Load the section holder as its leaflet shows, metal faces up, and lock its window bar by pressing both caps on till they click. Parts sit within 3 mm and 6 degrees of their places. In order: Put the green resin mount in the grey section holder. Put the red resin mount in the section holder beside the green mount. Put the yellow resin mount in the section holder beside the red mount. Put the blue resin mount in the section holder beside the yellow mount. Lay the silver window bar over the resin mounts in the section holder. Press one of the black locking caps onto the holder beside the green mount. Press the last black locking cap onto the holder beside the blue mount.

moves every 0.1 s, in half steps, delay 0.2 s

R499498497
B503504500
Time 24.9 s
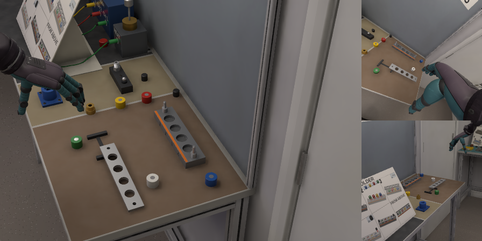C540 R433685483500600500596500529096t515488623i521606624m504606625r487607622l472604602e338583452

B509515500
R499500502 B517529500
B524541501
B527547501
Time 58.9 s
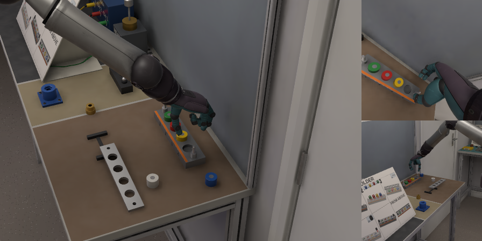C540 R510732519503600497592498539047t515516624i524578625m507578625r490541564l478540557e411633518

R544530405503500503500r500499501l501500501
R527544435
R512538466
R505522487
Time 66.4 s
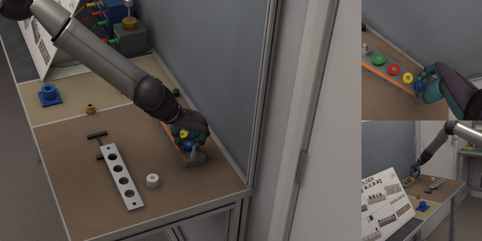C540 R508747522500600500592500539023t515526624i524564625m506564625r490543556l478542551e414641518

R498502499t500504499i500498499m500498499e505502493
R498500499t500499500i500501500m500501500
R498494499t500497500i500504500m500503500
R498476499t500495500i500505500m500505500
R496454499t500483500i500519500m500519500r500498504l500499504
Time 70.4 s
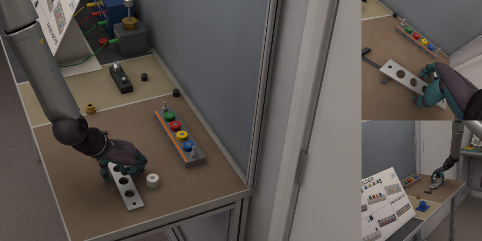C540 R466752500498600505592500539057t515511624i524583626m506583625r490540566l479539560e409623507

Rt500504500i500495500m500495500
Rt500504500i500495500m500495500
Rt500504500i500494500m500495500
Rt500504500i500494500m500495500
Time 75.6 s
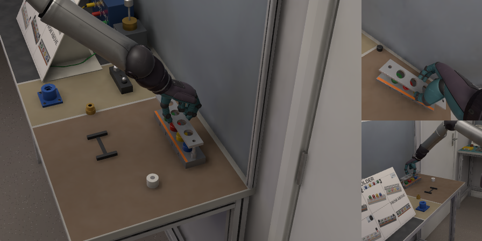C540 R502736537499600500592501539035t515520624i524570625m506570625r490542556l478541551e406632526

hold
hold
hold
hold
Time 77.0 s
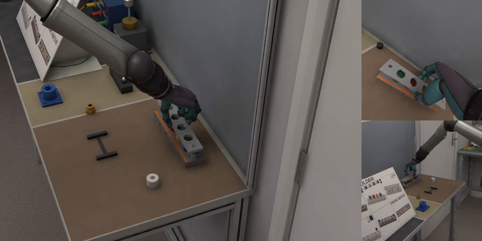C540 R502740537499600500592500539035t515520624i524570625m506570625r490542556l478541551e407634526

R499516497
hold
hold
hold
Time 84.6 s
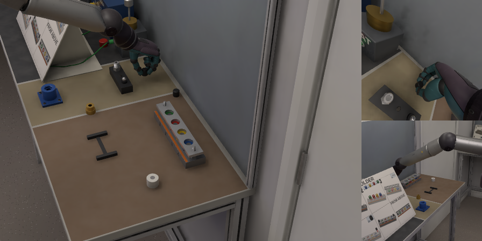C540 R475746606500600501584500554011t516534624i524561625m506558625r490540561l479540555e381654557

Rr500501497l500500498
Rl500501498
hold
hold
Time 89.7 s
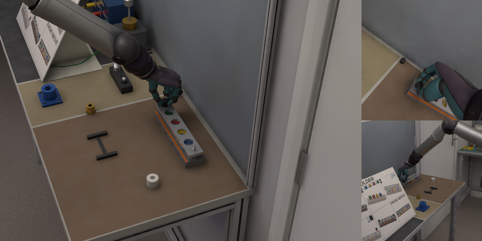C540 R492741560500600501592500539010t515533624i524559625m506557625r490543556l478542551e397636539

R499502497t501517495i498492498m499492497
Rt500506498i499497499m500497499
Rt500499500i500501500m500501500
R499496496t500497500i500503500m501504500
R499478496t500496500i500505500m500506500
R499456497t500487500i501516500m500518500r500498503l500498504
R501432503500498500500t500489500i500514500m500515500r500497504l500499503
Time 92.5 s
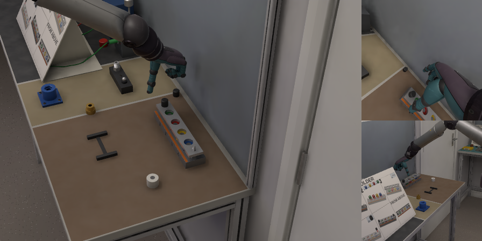C540 R493728565500600500578500562071t515489623i517605624m506543578r490540566l479539560e399630533

R499504508498490493500t500516501i499482502
R501512522495478485500
R501518532490468480500t500512500i500487500
R504520536490462475500t500512500i500489500
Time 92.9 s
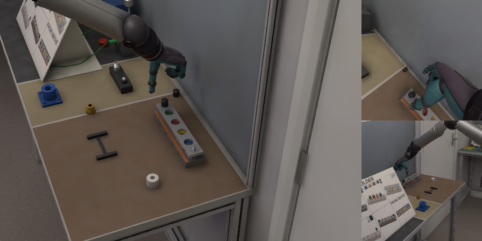C540 R493728565502600500576499565055t515499625i515594625m507544575r490540566l479539560e399630532

R505518534488458473500t500514500i500489500
R504516531488458473500t500513500i500489500
R503516529488458473500t501504500i501496500m500500499
R501516526488458473500t500499500i500498500
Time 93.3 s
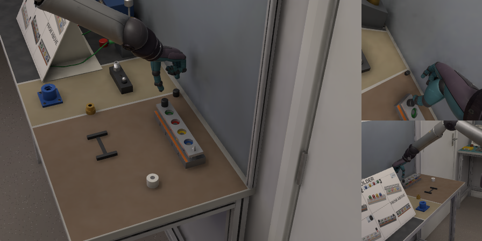C540 R495731571515599496561494579032t515514624i515579626m507544575r490540566l479539560e401631532

R501516526488458473500t500502500i500498500e528510470
R501514526488458473500t500502500i500496500
R503514529488458473500t501512498i501487498m500500498r500500498l500501498
R503516529488458473500t500502500i500497500m500500501r500500501l501500500
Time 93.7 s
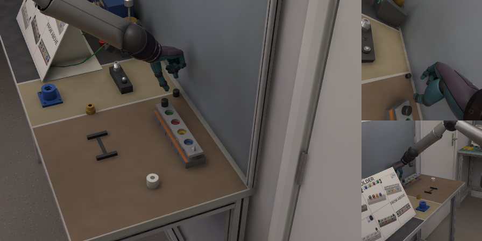C540 R496734575529596494543493590028t515517624i515575625m507544574r490540566l479539560e404633528

R503518529488458473500i500503500r500500501
R504520531488458473500l500500501
R506520532490460473500
R505522534490460473500
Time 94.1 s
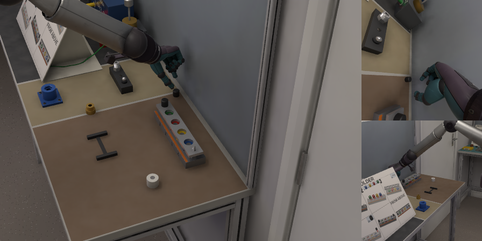C540 R497737581546589497517495598021t515521624i515572625m507543574r490540566l479539559e408635524

R505516527492470480500
R501510515496482488500
hold
hold
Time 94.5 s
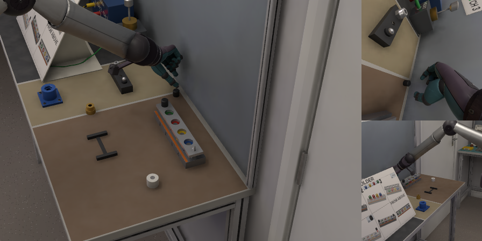C540 R499740587557582502497500600023t515520624i515574625m507544575r490540566l478539560e412641523

R499498497
hold
R499504497
R499522496
R499538496
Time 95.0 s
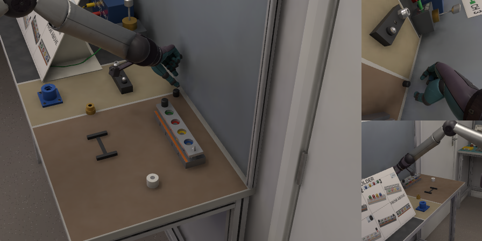C540 R498740587558581503495500600023t515520624i515574625m507544575r490540566l478539560e412642523

R499550496
R499550497
R498542499
R498528499
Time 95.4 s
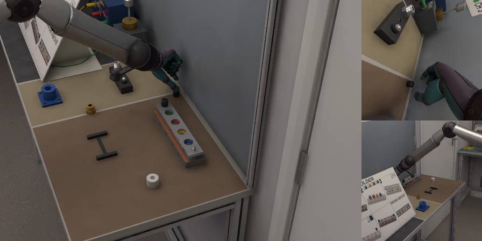C540 R499745587558581503495500600023t515520624i515574625m507544575r490540566l478539560e414645523

R499516497
hold
hold
hold
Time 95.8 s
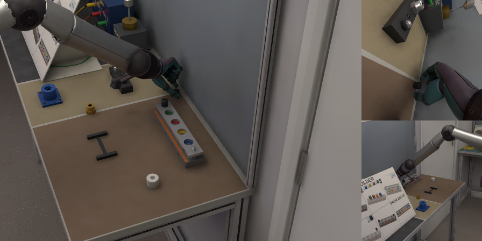C540 R499751587558581503495500600023t515520624i515574625m507544575r490540566l478539560e415650523

hold
Rt500506500i500496500
hold
Rt500506500i500496500
Rt500505500i500496500
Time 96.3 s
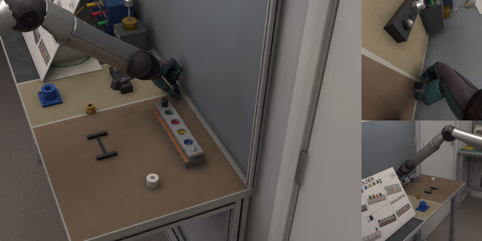C540 R499751587558581503495500600020t515523625i515572625m507544575r490540566l478539560e415650522

Rt500504500i500496500
Rt500504500i500496500
Rt500504500i500496500
Rt500504500i500496500
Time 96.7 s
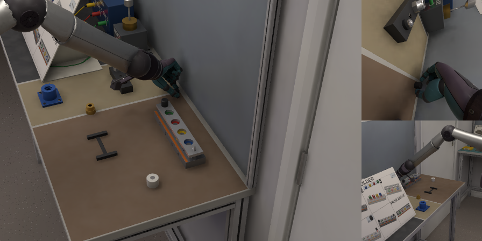C540 R499751587558581503495500600011t515529625i516567625m507544575r490540566l478539560e415650522

Rt500505500i500496500
Rt500503500i500495500
Rt500504499i500496499m500500499r500500499
Rt501508497i501492497m500500497r500500497l501500498
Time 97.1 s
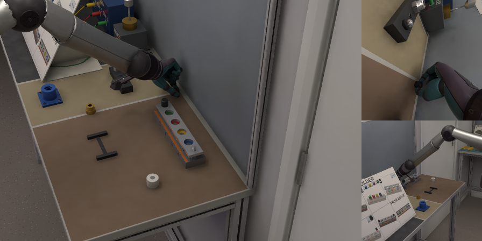C540 R499751587558581503495500600007t515532625i516564626m507544575r490540566l478539560e415650522

Rt501512496i502490496
Rm500500497r500500497l501500497
R499490497t501512496i502489497m500500497r500500497
R499472497i501489497m500500497r500500497l501500498
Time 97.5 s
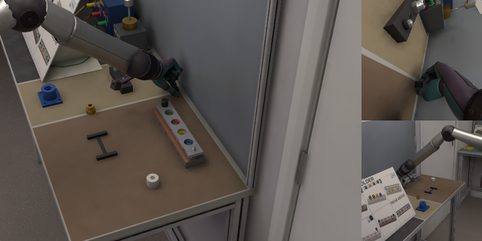C540 R499751587558581503495500600005t515534624i516563625m507544572r490540564l479539558e415650522

R499452497t501512496m500500497r500500497l500500498
R497436497i501488496m500500497r500500497l500500498e485456501
R497436497m500500497l500500498
R497454497m500500497r500501497l500501498
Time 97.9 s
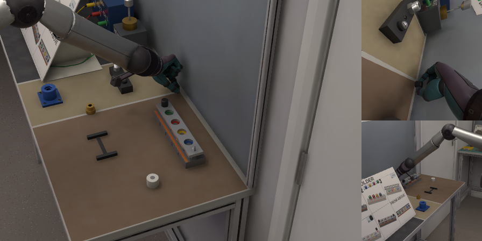C540 R499747587558581503495500600004t515534624i516563625m507544568r490540560l479539555e414648523

hold
Rm500500497l500501498
hold
Rm500501498r499501499l500501499
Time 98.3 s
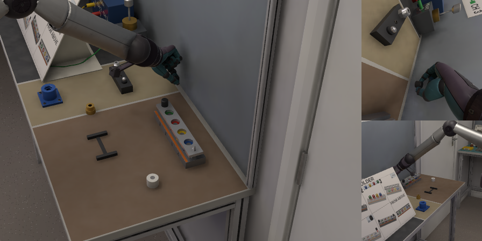C540 R499740587558581503495500600004t515534624i515563625m507544565r491541558l479540553e412642523

R497496497
R497478497
R498456495r500502499l500501499
R501446473500508500500
R507448443500520500500
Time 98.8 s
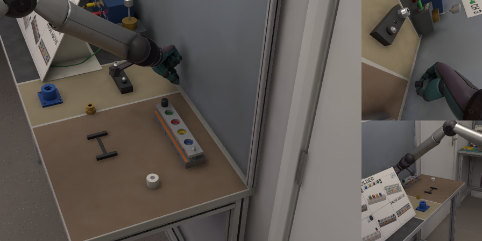C540 R499740587558581503495500600005t515534624i515563625m507545563r490542556l478541551e412641523

R513466415500532500500
R518480402500542500500e505458449
R516492406500544500500e512468443
R514498412500544500500e504476463
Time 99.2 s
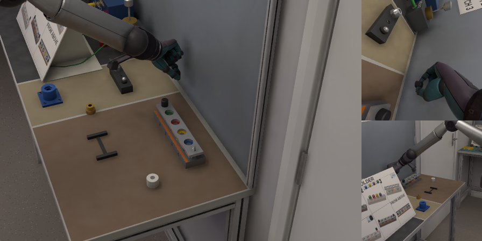C540 R500732580558581498503500600005t515534624i515563625m507545563r490543556l478542551e410634520

R508502416499542502500e483480513
R508502418499544502500e461486556
R508500418498546499500e452492576
R512496417499548497500e455500573
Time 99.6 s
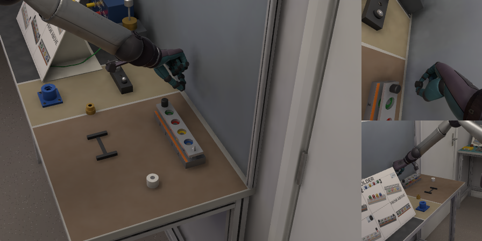C540 R503731566556582485527499596005t515534624i515563625m507545563r490543556l478542551e410629514

R515492416499550497500e462506565
R515494416501550498500
R515496416500550500500
R513498415500550500500
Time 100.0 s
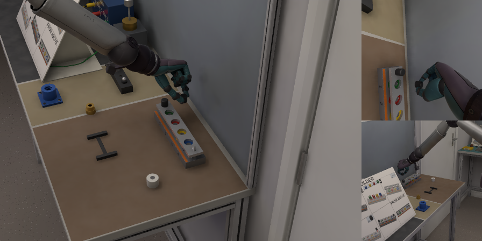C540 R504732552550581471550500587005t515534624i515563625m507545563r490543556l478542551e403628525

R514498412500550500500
R515498410498548499500
R519496405498548499500
R521496399498548499500
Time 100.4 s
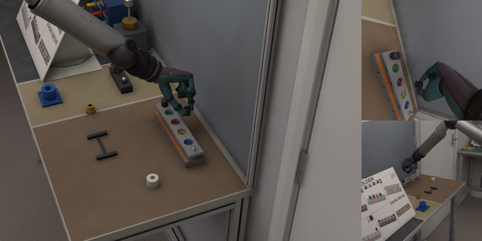C540 R506732540542582460569500572005t515534624i515563625m507545563r490543556l478542551e400630531

R521502399500544500500
R516510412500536500500
R513514434501524498500
R505512462
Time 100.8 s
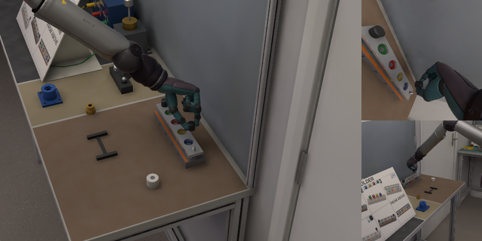C540 R509732523528581449587500549005t515534624i515563625m507545563r490543556l478542551e402633532

hold
hold
hold
hold
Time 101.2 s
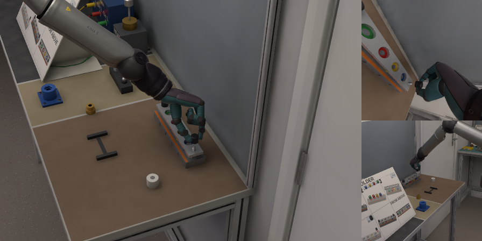C540 R511733514523581447592500539005t515534624i515563625m507545563r490543556l478542551e404636532

R498510499
R496518499
R496524499
R498522499
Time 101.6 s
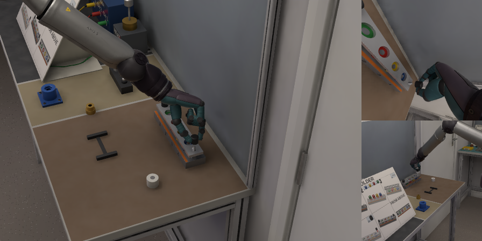C540 R511734514523581447592499539005t515534624i515563625m507545563r490543556l478542551e404636532

R498518499
R499516497
R499512497
R499506497500500500500t500512496
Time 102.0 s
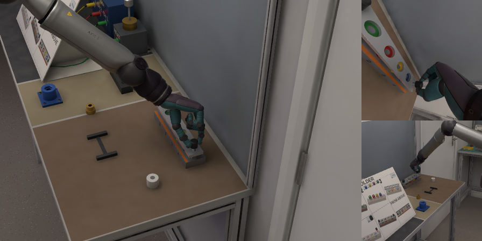C540 R510738515523581447592500539005t515534624i515563625m507545563r490543556l478542551e404639533

hold
hold
R499506497t501514496i502485496
R499512497t502518494i503482494
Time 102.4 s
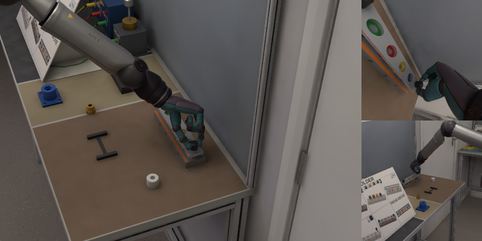C540 R510739515523581447592500539005t514534624i515563625m507545563r490543556l478542551e404641534

R499516496t502519493i503481493
R498516493
R498514493
R499514491
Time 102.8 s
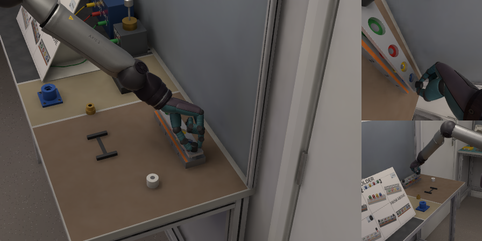C540 R511741515523581447592499539004t513534624i515562625m507545563r490543556l478542551e405642534

hold
hold
R496504492t505519493
R496498494
R495494496
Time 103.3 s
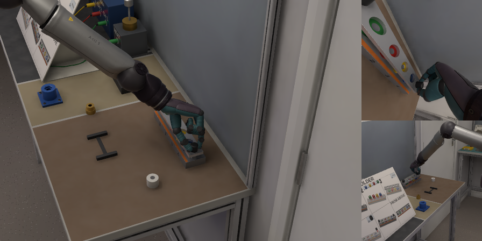C540 R511741515524581447592499540004t512534624i515561625m507545563r490543556l478542551e405643535

R494492498
hold
R497496497
R497498497
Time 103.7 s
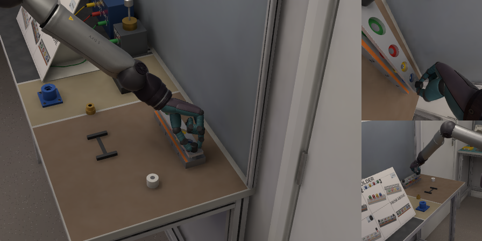C540 R511741515523581447592499539004t514534624i515562625m507545563r490543556l478542551e404642534

hold
hold
R497500497t502515496i502486496
R497502497t501505499i501495499
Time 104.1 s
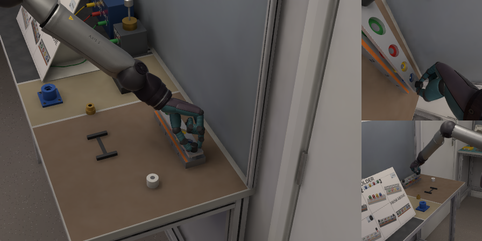C540 R510741514523581447592499539004t515534624i515562625m507545563r490543556l478542551e404642534

R497500497t500499500i500501500
R499496496t500497500i500503500
R499476496t500495500i500504500
R500450494t501486500i500511500m500499505r500498504l500498503
R490420492t501488500i500511500m500499506l501497505
R479404488502500501500i500506500m499500506r500498507l501498506
